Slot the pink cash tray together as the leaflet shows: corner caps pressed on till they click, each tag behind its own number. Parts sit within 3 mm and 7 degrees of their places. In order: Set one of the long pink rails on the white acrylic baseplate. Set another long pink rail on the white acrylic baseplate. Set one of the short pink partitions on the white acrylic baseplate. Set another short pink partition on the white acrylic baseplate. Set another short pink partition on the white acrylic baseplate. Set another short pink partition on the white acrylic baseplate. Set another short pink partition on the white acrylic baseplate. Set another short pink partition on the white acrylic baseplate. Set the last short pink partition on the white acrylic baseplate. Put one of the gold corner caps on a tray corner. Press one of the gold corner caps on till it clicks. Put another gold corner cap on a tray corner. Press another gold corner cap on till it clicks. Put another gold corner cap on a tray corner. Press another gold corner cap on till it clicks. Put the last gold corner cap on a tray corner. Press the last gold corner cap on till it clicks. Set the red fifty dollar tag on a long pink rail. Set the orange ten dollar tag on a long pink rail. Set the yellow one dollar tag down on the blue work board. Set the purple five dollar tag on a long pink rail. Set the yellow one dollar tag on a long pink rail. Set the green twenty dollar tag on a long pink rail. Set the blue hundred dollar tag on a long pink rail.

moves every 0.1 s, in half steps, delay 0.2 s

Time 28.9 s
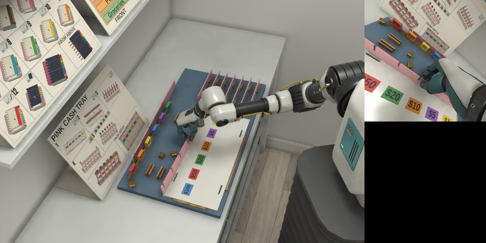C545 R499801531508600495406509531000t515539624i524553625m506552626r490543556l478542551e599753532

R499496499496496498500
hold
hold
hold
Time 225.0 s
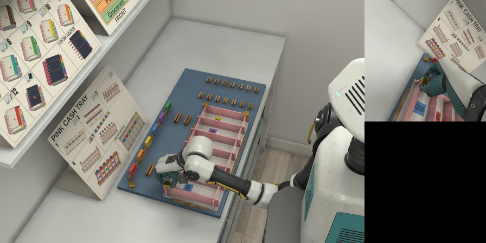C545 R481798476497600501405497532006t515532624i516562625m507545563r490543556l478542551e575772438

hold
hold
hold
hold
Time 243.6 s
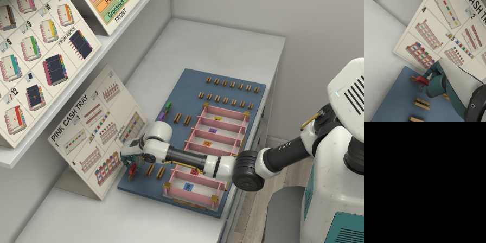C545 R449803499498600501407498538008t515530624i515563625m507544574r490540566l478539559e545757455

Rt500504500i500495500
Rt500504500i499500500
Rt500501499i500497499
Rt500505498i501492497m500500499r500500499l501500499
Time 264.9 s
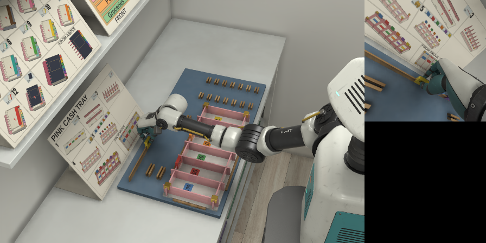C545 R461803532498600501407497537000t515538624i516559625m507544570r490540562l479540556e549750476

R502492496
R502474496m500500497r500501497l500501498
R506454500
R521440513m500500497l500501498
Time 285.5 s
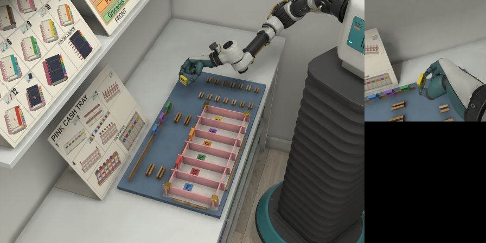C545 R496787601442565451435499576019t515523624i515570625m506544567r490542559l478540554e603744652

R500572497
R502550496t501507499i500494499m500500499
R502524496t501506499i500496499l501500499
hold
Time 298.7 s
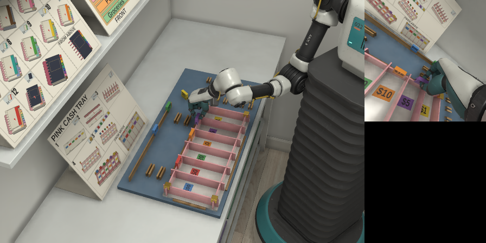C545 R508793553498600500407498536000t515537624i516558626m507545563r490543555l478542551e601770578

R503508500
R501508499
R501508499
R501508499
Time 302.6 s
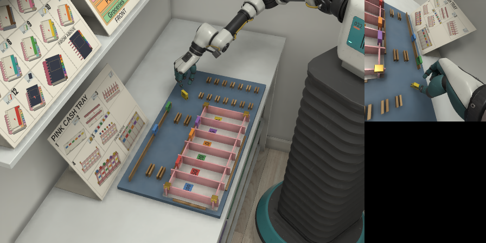C545 R496794602498600499416498446010t515529624i515565626m506543574r490540566l479539560e583723657

hold
hold
hold
hold
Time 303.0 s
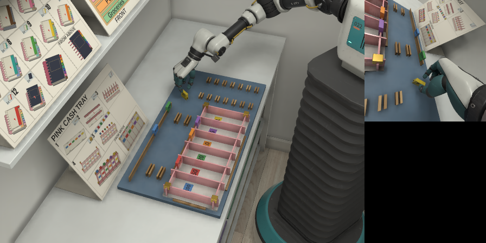C545 R496801603498600499417498444010t515529624i515565626m506543574r490540566l479539560e586731653

R500512497500502500500
R497524497500504500500
R497526497
R500522497
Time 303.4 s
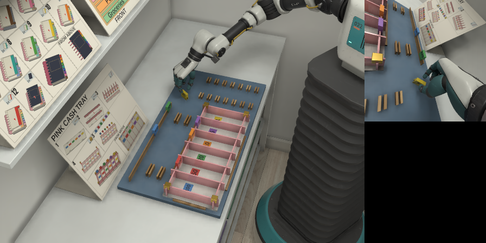C545 R496803603498600499417498445010t515529624i515565626m506543574r490540566l479539560e586733653

R503514497
R501504499
hold
hold
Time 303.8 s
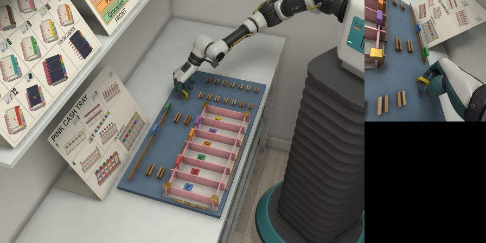C545 R495807603498600499416498445010t515529624i515565626m506543574r490540566l479539560e588739649

Rt500505500i501493500
hold
Rt500505500i501493500
Rt499505500i500493500
Ri500493500
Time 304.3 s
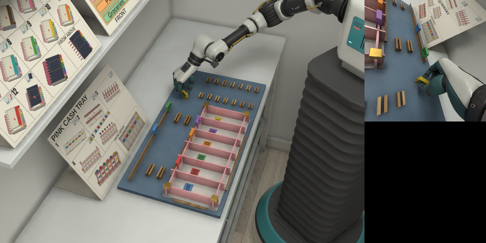C545 R495807603498600499416498445004t515532624i516560626m506543574r490540566l479539560e588740649

Rt500503499i500495498
Rt501507497i502491496m500500498r500500498l500500498
Rt502514495i502489495m500500497r500500497l501500497
Rm500500497
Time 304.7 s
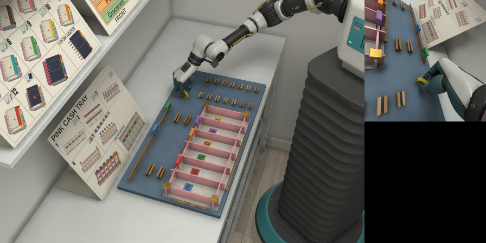C545 R495807603498600499416497445001t515534625i516556627m506543574r490540566l479539560e588740649

Rm500500497r500500497l501501497
Rt502512496i502488495m500500497r500500497
Rm500500497l500500498
Rm500500497r499500497l500500498
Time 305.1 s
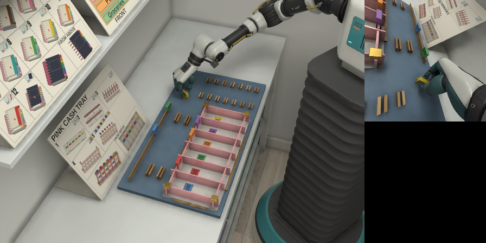C545 R495807603498600499416498445000t515535624i516556626m506543571r491540563l479539557e588740649

R501492499
R501474499m500500497r500501497l500501498
R503452497500502500500
R507430487500510500500m500500497r500501498l500501498
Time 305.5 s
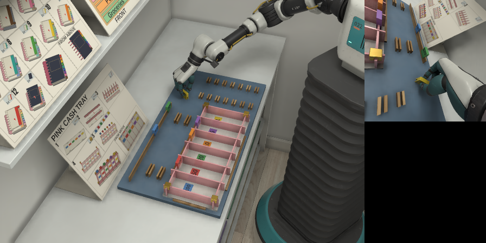C545 R495807603498600499416498445000t515535624i516556625m506544567r490540559l479540554e588739649

R515420475500518500500
R524438461500528500500
R527466453500534500500m500501499r500501499
R525484451500538500500
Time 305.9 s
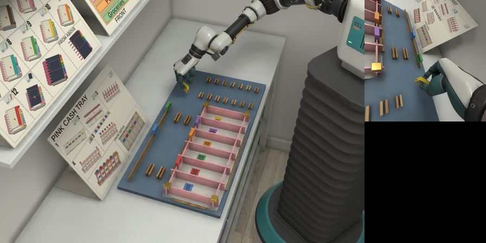C545 R496796602498600499414497449000t515535624i516556625m507544564r490541557l478541552e584726656

R525492454500538500500
R527496453500538500500
R525498451501538499500
R525498451501538499500
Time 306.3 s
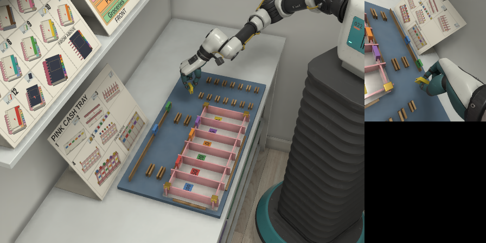C545 R502789591497600499403497476000t515535624i516556625m507545563r490542556l478541551e589740649

R525500451501536499500
R525500451500536500500
R525502454500538500500
R525504454501538499500
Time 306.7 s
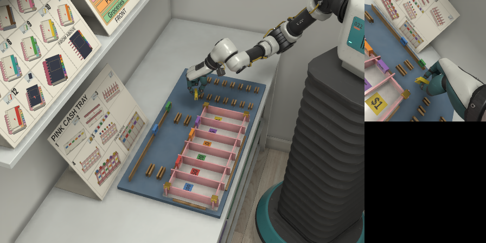C545 R507789583497600500400497501000t515535624i516556625m507545563r490542556l478541551e597761626

R524508455503532500500
R518514467503524500500
R513518479500516500500
R507512490500508500500
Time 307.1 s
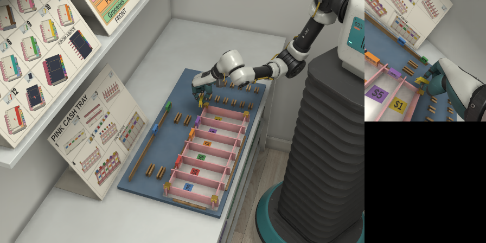C545 R512790573498600500404498528000t515535624i516556625m507545563r490542556l478541551e603771601

R503504497
hold
hold
hold
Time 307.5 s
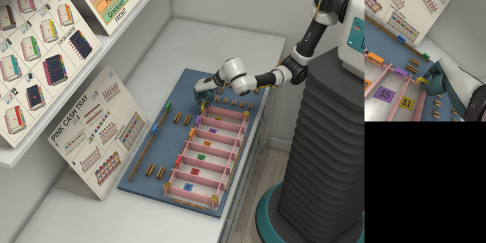C545 R514793569498600501407498538000t515535624i516556625m507545563r490542556l478541551e605772595

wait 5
R503498500501500499500
R503500500503502497500
R501502499
R501502499500500497500
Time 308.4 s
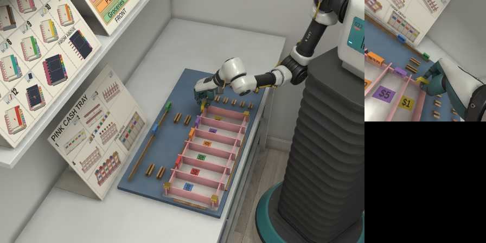C545 R514793569498600502407498538000t515535624i516556625m507545563r490542556l478541551e605772595

R501504499
R501506499500500500500
R501508499
R501508499
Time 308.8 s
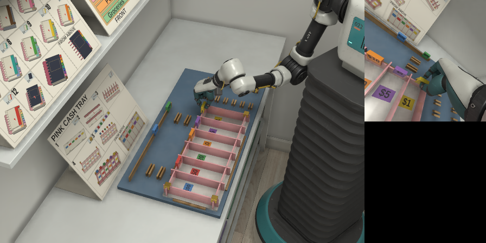C545 R514795569500600502407499538000t515535624i516556625m507545563r490542556l478541551e604772595

R501508499
R501508499
R501508499
R503508500
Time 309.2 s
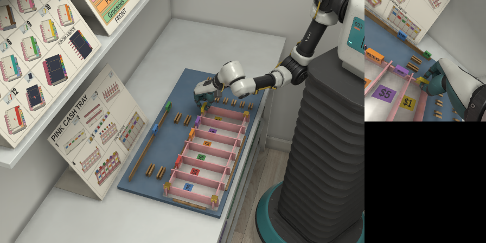C545 R514797569500600502408499538000t515535624i516556625m507545563r490542556l478541551e605772595

R503504500
R501500499
hold
hold
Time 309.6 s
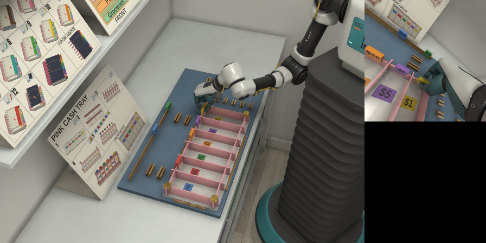C545 R514799570500600502408499538000t515535624i516556625m507545563r490542556l478541551e606772595

hold
hold
R501500499
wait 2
Rt501509498i502490497r499501500
Rt500503499i500496499r500501500
Rt500499500i500501500r500499500
R500500497t500497500i499503500r500499500
Rt500496500i499505500
Rt500496500
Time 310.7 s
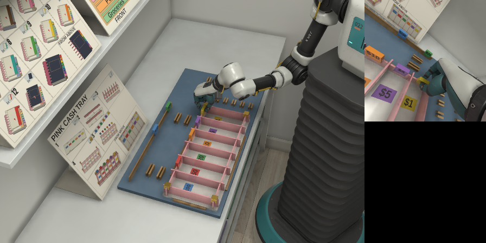C545 R514799570500600502408499538002t515534624i516557626m507545563r490542556l478541551e606772595

Rt500499500i499504500m500499503r500500502l500499501
Rt500499500m500500504r500499504l501497503
Rm500497505l500498505
Rm500499506r500499506
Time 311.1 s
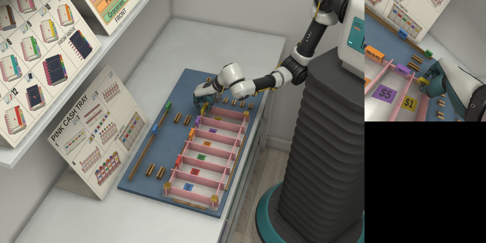C545 R514799569500600502408499538008t515530624i515562626m507544564r490541558l478541552e606772595

R501494499t500499500i500501499m500500504l501499503
R501480499m500501504r500500504l501500502
R500462500i500501500m499501503l501500502
R491442503r500500502
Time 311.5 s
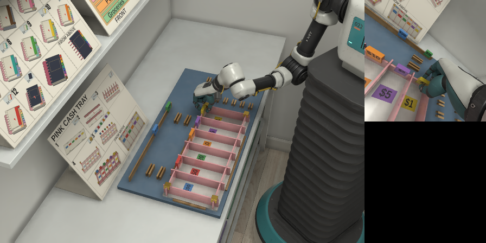C545 R514799569500600502408499538008t515530624i515564626m507543570r490540563l478539557e606772595

R476430506m500500502l500500501
R449446516
R424472525499500501500m500500501
R410490530
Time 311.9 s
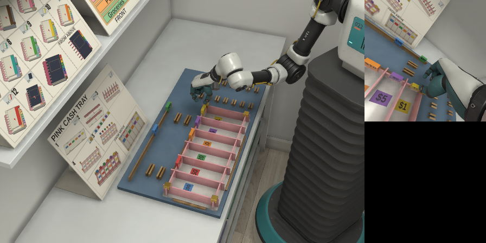C545 R510787571500600502407499538010t515529624i515565626m506543574r490540566l479539559e600770595

R409494529
R409498529500500503500
R414504529
R437528521498502504500
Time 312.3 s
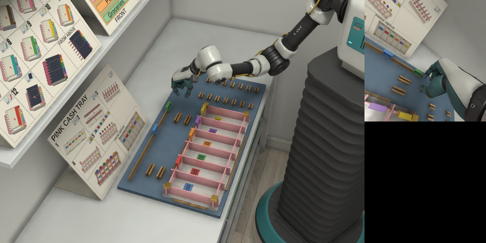C545 R493786576500600501408499538010t515529624i515565626m506543574r490540566l479539559e585764600

R466552510
R489554503500500503500
R500540500
R504522499
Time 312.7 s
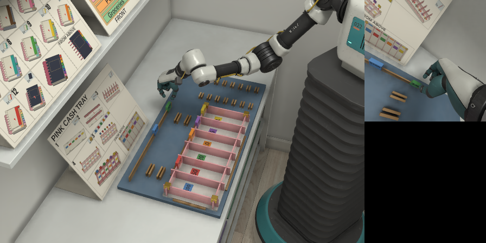C545 R478794581499600501408499539010t515529624i515565626m506543574r490540566l479539559e577759599

hold
hold
hold
hold
hold
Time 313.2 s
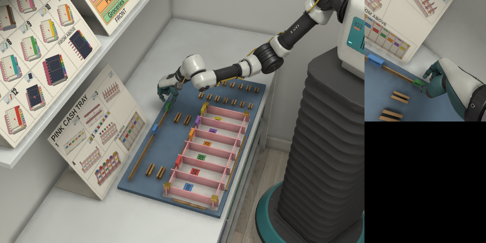C545 R478798581498600501408498539010t515529624i515565626m506543574r490540566l479539559e578760598

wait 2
R506506500
R506518500500498500500
R504524499
R503520500500498500500
R503510500
hold
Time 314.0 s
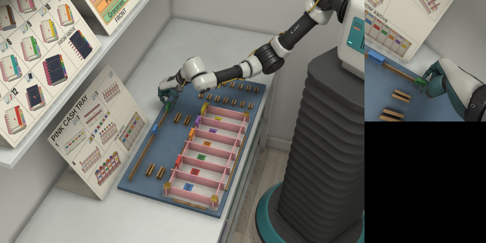C545 R479801581498600501407498538010t515529624i515565626m506543574r490540566l479539559e579761598

hold
Rt500504500i500494500
hold
Rt500504500i501494500
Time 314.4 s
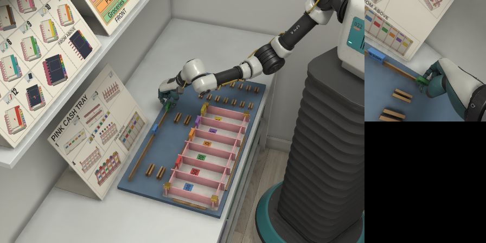C545 R479803581498600501407498537010t515529624i515565626m506543574r490540566l479539559e579761598

Rt500504500i501494500
Ri501494500
Rt500504500i500499499
Rt501503499i501494498r500500499
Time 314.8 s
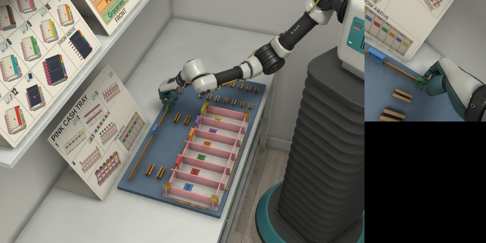C545 R479803581498600501407498537001t515534624i516558626m506543574r490540566l479539559e579761598

Rt501508497i502489496m500500497r500500498l500501498
Rt501511496i502485495r500500497l501500497
Ri502486495m500500497r500500497l501501497
Rm500500497r500500497l501501498
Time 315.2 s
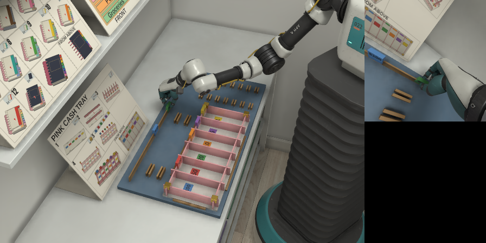C545 R479803581498600501407498537000t515535624i516557626m506543573r490540565l479539558e579761598

Rm500500497r500500497l500500498
Rm500500497r500500497l500500498
R504494499
R504476499m500500497r500501497l500501498
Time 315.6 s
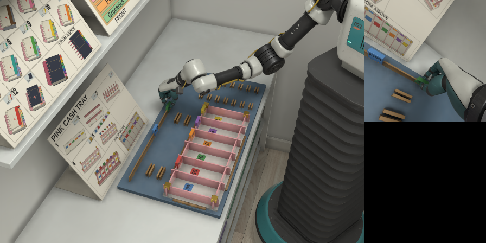C545 R479803581498600501407498537000t515535624i516556626m506544569r490540561l479540555e579761598

R504454496
R509438478m500500497l500501498
R515436455i502488495m500500497r499501498
R520456428
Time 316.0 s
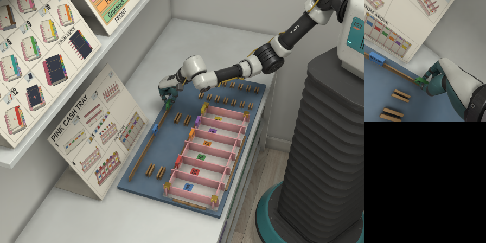C545 R479797580498600501407498537000t515535624i516556626m506544566r491541558l479540552e579760599

R525480407
R529494400i502488496m500501499r500502499l500501500
R529496397
R531496399
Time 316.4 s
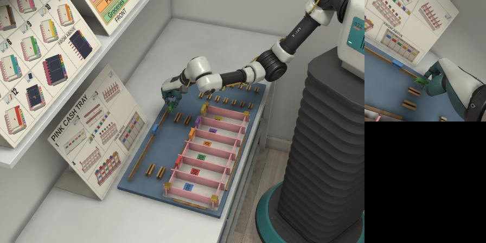C545 R483790564498600500407498537000t515535624i516556625m506544563r490542556l478541551e580761588

R531498399
R529496400500502500500
R529496400
R529498403
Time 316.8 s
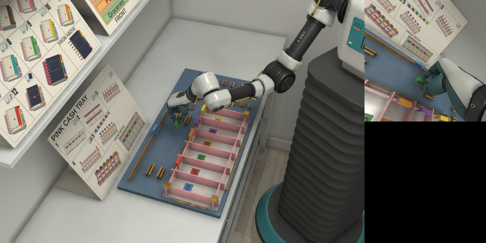C545 R489790543498600501407498537001t515535624i516556626m506545563r490543556l478542551e584760569

R528502413
R520508434
R515512458
R509508480
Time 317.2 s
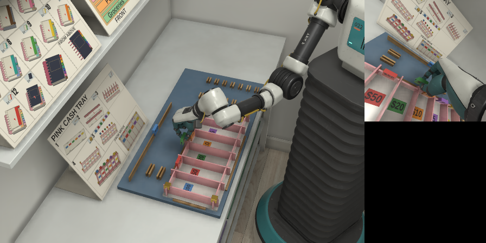C545 R495791523498600501408498538001t515535624i516556626m506545563r490543556l478542551e587755555

hold
hold
hold
hold
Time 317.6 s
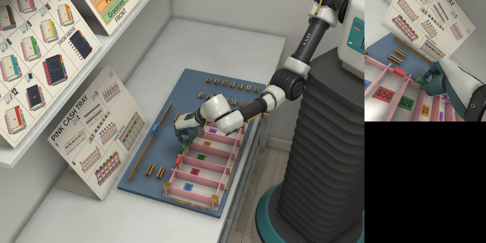C545 R496793519498600501408498538001t515535624i516556626m506545563r490543556l478542551e588754551

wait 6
R503496500501500499500
R503496500500500497500
R500496500499500496500
hold
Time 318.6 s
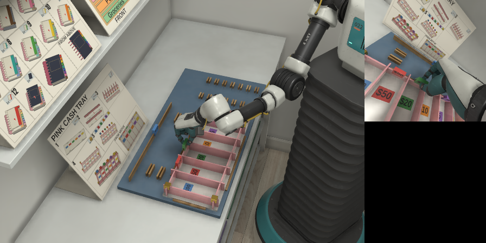C545 R496793519499600501408499538001t515535624i516556626m506545563r490543556l478542551e588754551

R503500500
R504504499
R503506500
R501506499
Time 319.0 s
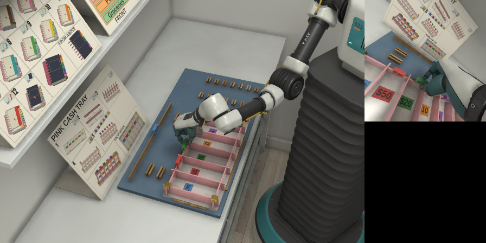C545 R496793520501600500408500538001t515535624i516556626m506545563r490543556l478542551e587753551

R503508500
R503508500
R503508500
R503506500
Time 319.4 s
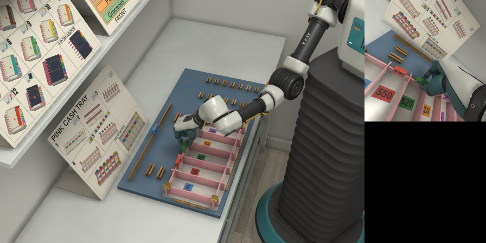C545 R496795519501600500408500538001t515535624i516556626m506545563r490543556l478542551e587753552

R503506500
R503504500
hold
hold
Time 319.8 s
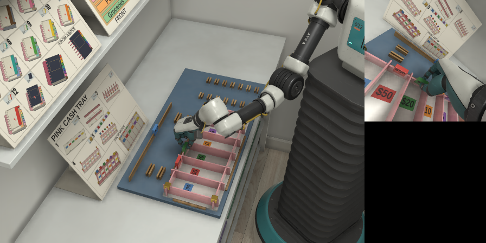C545 R496798519501600500408500538000t515535624i516556626m506545563r490543556l478542551e587754552

hold
Rt501506498i501494498
Rt500501500i500499500
Rt500498500i500502500
Rt500496500i500504500
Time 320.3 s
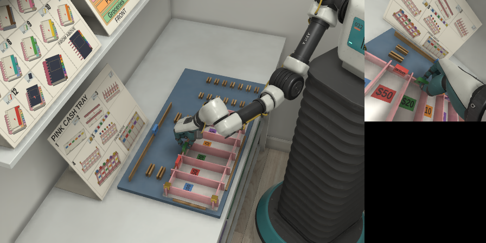C545 R496798519501600500408500538000t515535624i516556626m506545563r490543556l478542551e587754552

Rt500495500i499507499m500500502r500499502l500499501
R501496499500500500500t500495500m500499505r500498504l501498503
Rt500499500i499504500m500497506r500497505l501498506
Rm500499506r500499506l500500504
